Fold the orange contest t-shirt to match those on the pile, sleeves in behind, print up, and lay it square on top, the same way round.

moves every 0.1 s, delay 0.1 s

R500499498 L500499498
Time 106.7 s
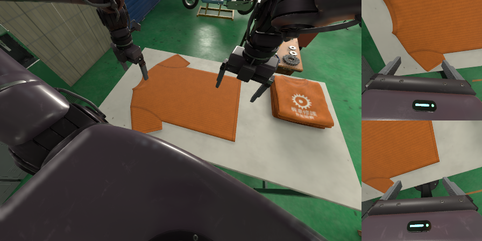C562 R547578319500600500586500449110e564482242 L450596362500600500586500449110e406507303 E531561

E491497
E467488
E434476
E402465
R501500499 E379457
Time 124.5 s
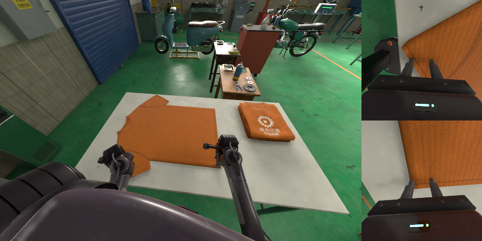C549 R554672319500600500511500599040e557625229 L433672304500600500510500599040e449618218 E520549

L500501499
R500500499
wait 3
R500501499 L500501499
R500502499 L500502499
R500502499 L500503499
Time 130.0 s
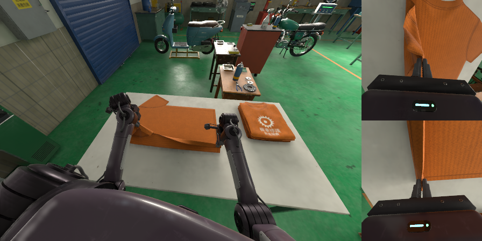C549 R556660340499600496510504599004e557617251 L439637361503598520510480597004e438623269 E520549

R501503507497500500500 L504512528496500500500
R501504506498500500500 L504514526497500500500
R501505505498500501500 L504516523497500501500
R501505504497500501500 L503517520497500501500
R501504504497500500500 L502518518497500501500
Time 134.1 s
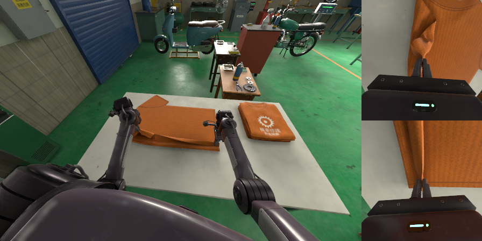C549 R556669347498599483510517598004e556606265 L436649359501600509510491599004e438623270 E520549

L502522516491500501500
L503521518491500501500
L503520519492500501500
L503518520493500501500
L503516520493500501500
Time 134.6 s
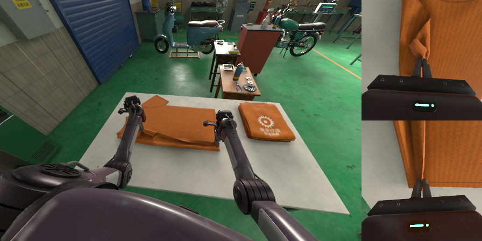C549 R556669347498599483510517598004e556606265 L436661369500600492510508599004e441619284 E520549

L502513519493500501500
L502510517494500501500
L502507514496500501500
L502504510497500501500
L501501504
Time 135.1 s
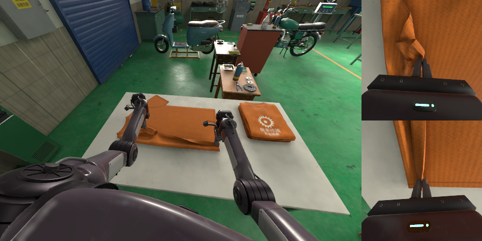C549 R556669347498599483510517598004e556606265 L437668379498598480510520597004e445608300 E520549

hold
hold
L501499498
hold
hold
hold
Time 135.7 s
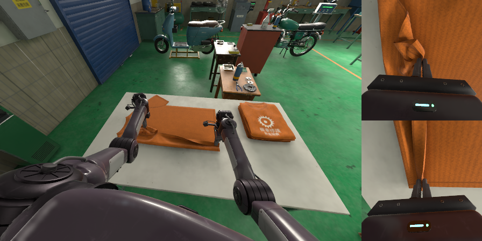C549 R556669347498599483510517598004e556606265 L437669380498598479510521597004e446606302 E520549

R500500498503500500500 L500500498504500499500
R500502498507500499500 L501501498508500499500
R501503498510500499500 L501502498512500499500
R501503498512500499500 L501502498514500499500
R501503498511500499500 L500503498512500499500
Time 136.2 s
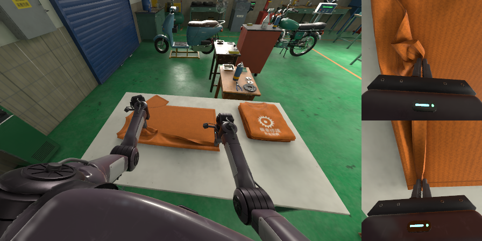C549 R557670347499600494510506599004e556611260 L438670380499600493510507599004e447611296 E520549

R501502498509500499514 L500502499510500499514
hold
R500501499 L500501499502500500500
hold
hold
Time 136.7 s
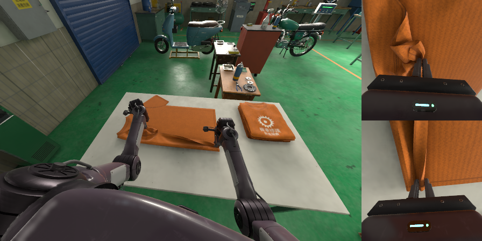C549 R556671347500600505510495599018e556616253 L437671381501600505510495599004e449616289 E520549

hold
R500499498501500500500 L501498498
hold
hold
R501499499
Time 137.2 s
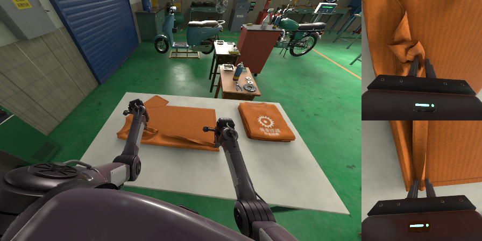C549 R556671347501600505510495599018e556616253 L437671380501600505510495599018e449617289 E520549

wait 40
L501499499
R501499503 L501499503
R501499508 L502499509
R502499512 L502499514
R502500514 L502499516
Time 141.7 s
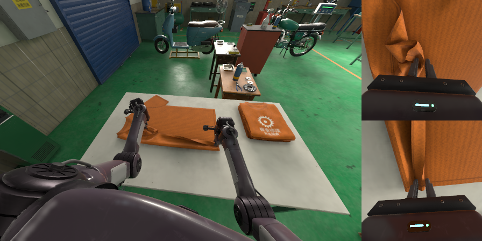C549 R557671350501600505510495599018e557614255 L438671384501600505510495599018e450615291 E520549

R503499516 L502498517
R503498517 L503498518
R502498517 L503498519
R502499515 L503498518
R503499513 L502498516
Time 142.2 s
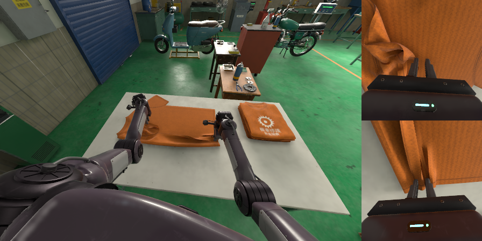C549 R558671359501600505510495599018e557607264 L439671394501600505510495599018e451607301 E520549

R502498511500500500508 L502498513500500500508
R501494508 L502494509
R501489506501500500514 L501490507501500500514
R502485504 L501485505
R502482503500500500509 L501481504500500500516
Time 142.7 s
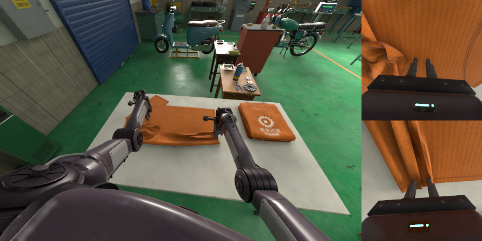C549 R558668365501600505510495599032e557599271 L440669401501600505510495599029e451599309 E520549

R501481501 L501480502500500500500
R500482500500500500503 L501481501500500500503
R501484499 L501483499
R501487499 L501486498
R501493498 L501492497
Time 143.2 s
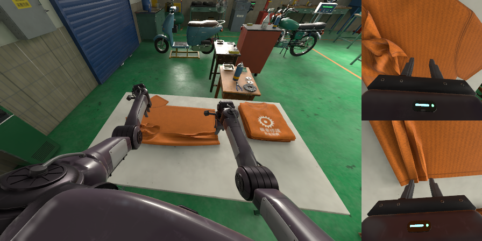C549 R559659366501600505510495599040e557598272 L440659403501600505510495599040e450597311 E520549

hold
hold
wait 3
R500498497
L500497497
hold
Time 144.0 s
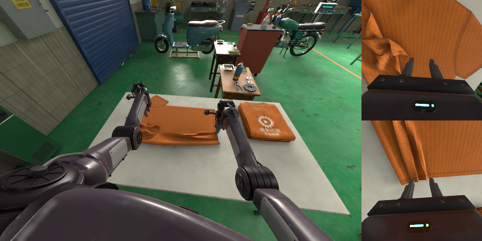C549 R558658366501600505510495599040e557598272 L440658402501600505510495599040e450598310 E520549

hold
hold
R500499495500500500460 L497498494500500500460
R500499492 L493498490
R500499489 L489498486
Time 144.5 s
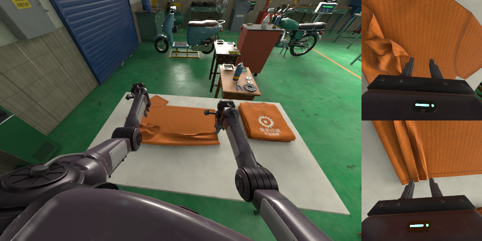C549 R558658365501600505510495599040e557599271 L439658401501600505510495599040e450598309 E520549

R499499489499500500500 L487497483499500500500
R499500488 L485497481
R499500488499500500500 L483498480499500501500
R499502487498500501500 L482498477499500501500
R498502487 L481498475498500500500
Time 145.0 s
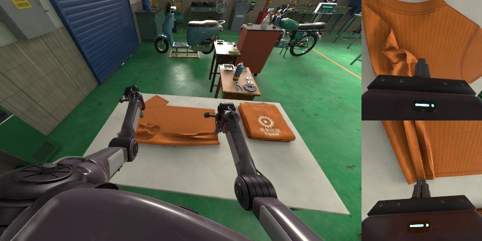C549 R558659360501600503510497599000e557604267 L431657392500600504510496599000e446606303 E520549

R499502487499500500500 L480499473
R499502487499500500500 L480499472498500500500
R499504489498500500500 L481499471
R499505490 L481499471
R499508491 L480502469499500501500
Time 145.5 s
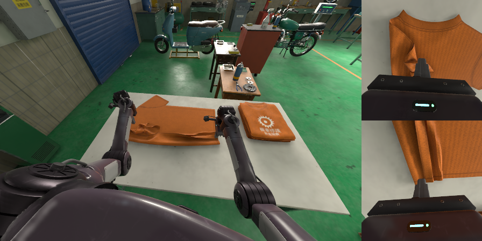C549 R557661355500600500510500599000e557608263 L420657378500600501510499599000e440614292 E520549

R500511492 L480505467
R500513494 L481509467499500500500
R500514495 L484512470
R500512497 L490514478
R500510499 L494515486
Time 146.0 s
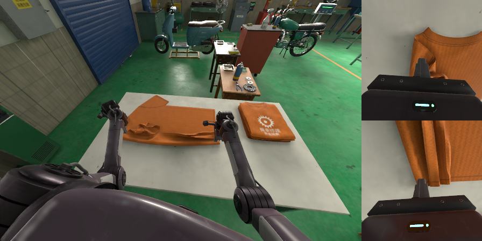C549 R557668352500600500510500599000e557610261 L410662362500600500510500599000e437620279 E520549

R500509499 L498517492
R500508499 L500518495
R500507499 L500516497
R501504499 L500514498
R501502498 L501508499
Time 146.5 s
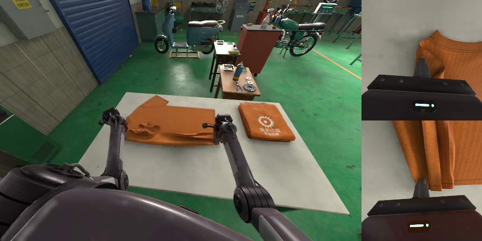C549 R556672352500600500510500599000e557610261 L409671359500600500511500599000e440622275 E520549

R501502498
hold
hold
R500501496
R500501494
R500501492
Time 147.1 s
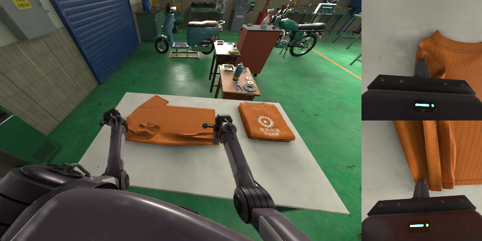C549 R556672352500600500510500599000e557610261 L409672359500600500511500599000e440622276 E520549

R500501489
R499501487
R499501486 L500501498
R499501485
R500501483 L500501496
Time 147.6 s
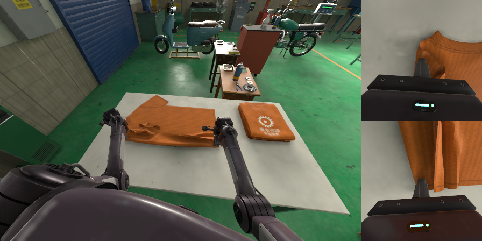C549 R555672346500600501510499599000e556614256 L409672359500600500511500599000e440622276 E520549

R499501481 L500501493
R498501480 L500501490
R498501479 L499501488
R499501479 L499500486
R499501480 L499501484
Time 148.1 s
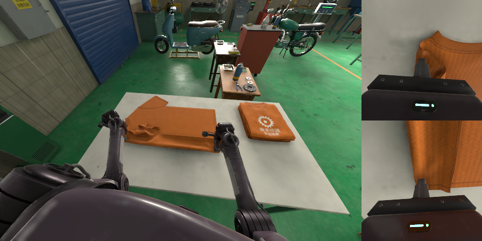C549 R554672337500600501510499599000e556619247 L408672355500600500511500599000e440623273 E520549

R499501480 L499501483
R499501480 L499500481
R499501479 L499501479
R498501478 L498501478
R498501477 L498501477
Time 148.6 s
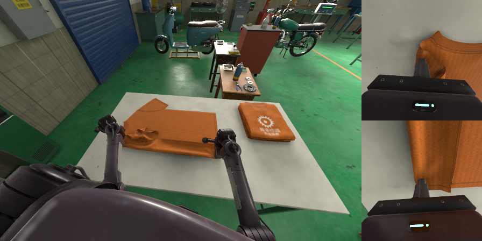C549 R554672327500600501510499599000e556623237 L407672346500600500511500599000e441625265 E520549

R498501476 L498501477
R498501475e504504481 L498500476
R498501475 L498501475
R498501475 L498501475
R499501475 L498500475
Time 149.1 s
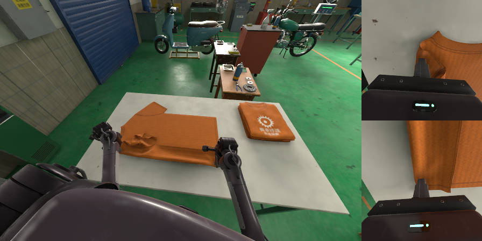C549 R552673315500600501510499599000e557626226 L406672334500600500511500599000e443626255 E520549

R498501474 L498501475
R498501475 L498501475
R498501476 L498500476
R498501477 L499501477
R498501477 L498501478
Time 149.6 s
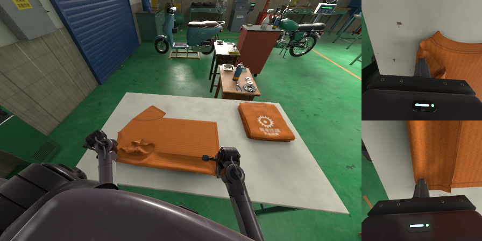C549 R551673303500600501510499599000e559627215 L405672322500600500511500599000e447626246 E520549

R498501478 L498500479
R499501480 L498501480
R499501482 L499501482
R499501483 L499501484
R499501485 L499501485
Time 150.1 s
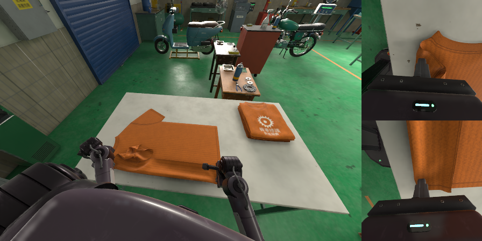C549 R550673294500600501510499599000e560626205 L404673313500600500511500599000e451625239 E520549

R499501486 L499500487
R499501489 L499501489
R499501491 L499501491
R500501494 L500501494
hold
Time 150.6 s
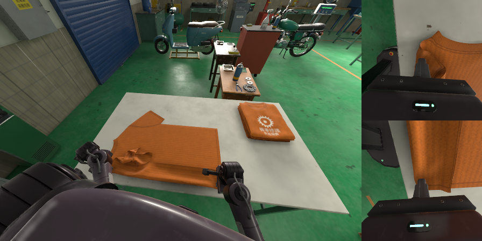C549 R549673289500600500510500599000e561625199 L403673308500600500511500599000e454625236 E520549

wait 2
R500500498500500500510 L500499498500500500510
R500493498 L501494499500500500508
R500485499499500500521 L501488499500500500515
R501480501 L501483501
R501479505500500500528 L503480502500500500517
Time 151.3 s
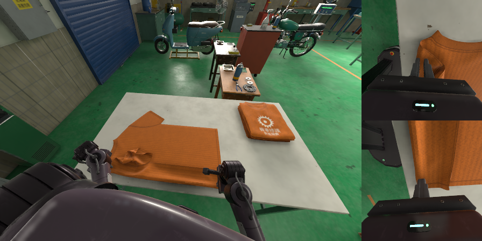C549 R550668289500600500510500599003e561625200 L403669307500600500511500599010e453624235 E520549

R502480513 L504480504
R504482522500500500511 L507481506500500500525
R506485533 L512482511
R507488541500500500504 L518483516500500500514
R507492544 L523486520
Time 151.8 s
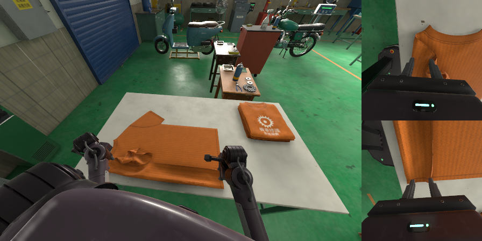C549 R551659301500600500510500599040e560627212 L408659312500600500511500599046e446624234 E520549

R506495544 L526488522500500499507
R506497541 L526492522
R506499539 L525496520
R506499536 L522499518
R505499534 L520502516501500500500
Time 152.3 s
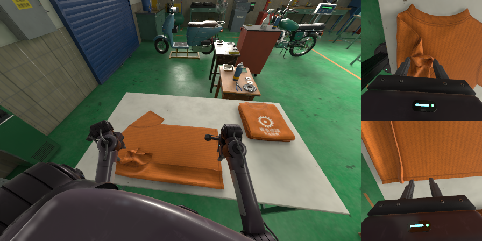C549 R554657324500600499510501599039e558624235 L421655324500600499511501599060e439625240 E520549

R504499530 L518504514
R504499526 L516504513
R504499521 L514504510
R503499516 L511504507
R501499508 L506502503
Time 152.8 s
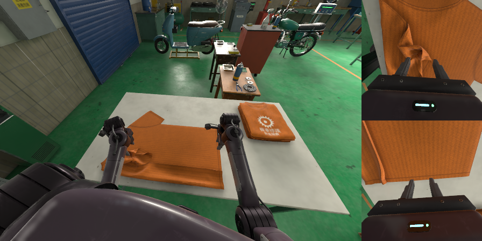C549 R556657339500600499510501599039e557618249 L429657331500600500511500599060e438625245 E520549

hold
hold
hold
hold
hold
R501500500 L500500500
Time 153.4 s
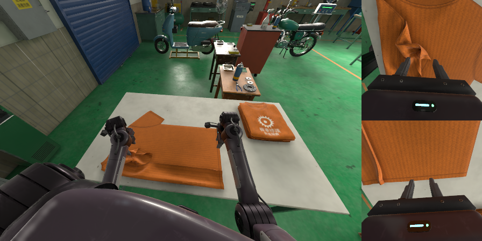C549 R556657341500600500510500599039e557617251 L430658332500600500510500599060e439625246 E520549

R502500500 L500500501
L501500500
hold
hold
hold
L499503498500500500503
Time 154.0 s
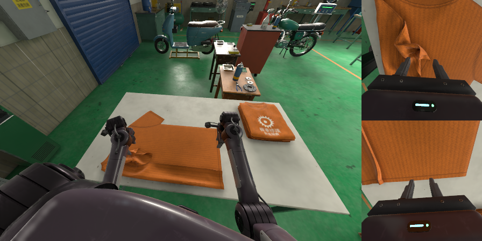C549 R557657341500600500510500599039e557617251 L430658332500600500511500599060e439625247 E520549

R500500499 L498508497500500500508
L498512496
L498514497
L499515498
L500515499
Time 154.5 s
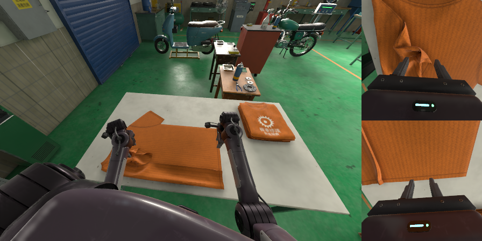C549 R556658341501600500510500599039e557617252 L429663331500600500511500599068e441626245 E520549

L501512499
L501509499500500500483
L500505500
L500501501500500500466
L501499501
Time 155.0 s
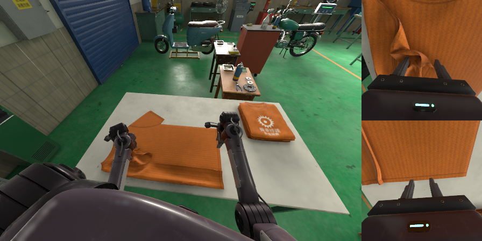C549 R556658341500600500510500599039e557617252 L429670332500600500510500599068e444626245 E520549

L501499502500500500460
L501499503501500500460
L501499503501500500490
L501499503500500500490
L501499503500500501491
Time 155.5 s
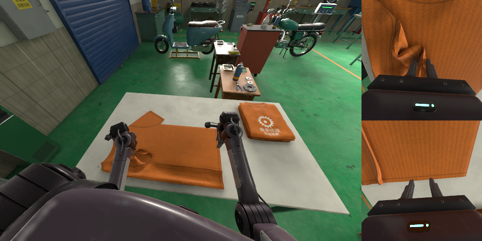C549 R556658341500600500510500599039e557617252 L429670333500600500510500599018e444626246 E520549

L501499501500500500491
L500499500500500500491
L501499499500500500490
L501499499500500500490
L500499499500500500495
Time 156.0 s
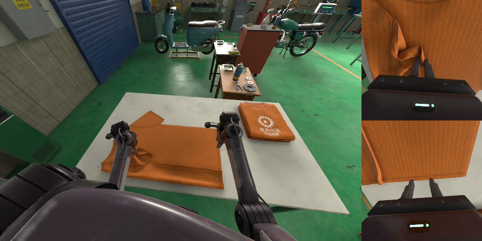C549 R556658341500600500510500599039e557617252 L429670335500600500510500599008e443626248 E520549

L500499499
L500499499500500500495
L501499499501500500493
hold
L500499498500500500495
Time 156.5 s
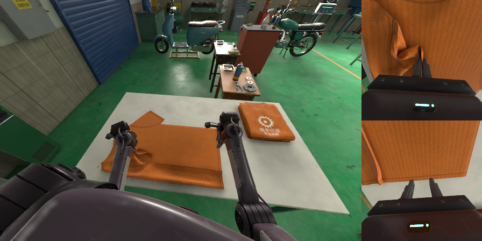C549 R556658341500600500510500599039e557617251 L429670335500600500510500599003e444626248 E520549

hold
hold
hold
L501499499
hold
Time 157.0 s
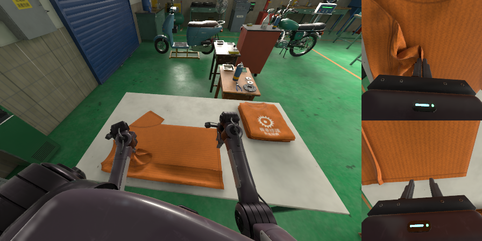C549 R556658341501600500510500599039e557617252 L429670335500600500510500599003e444626248 E520549

hold
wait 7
L501497502499500500500
L501495506497500501500
L501493510496500501500
L501493512495500500500
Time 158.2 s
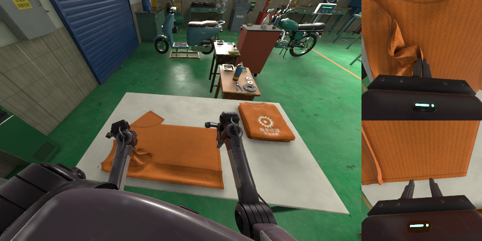C549 R556658341500600500510500599039e557617252 L429669336500600498510502599003e442626250 E520549

L502494513494500500500
L502496514494500501500
L502499514493500501500
L502501514492500501500
L502502512493500501500
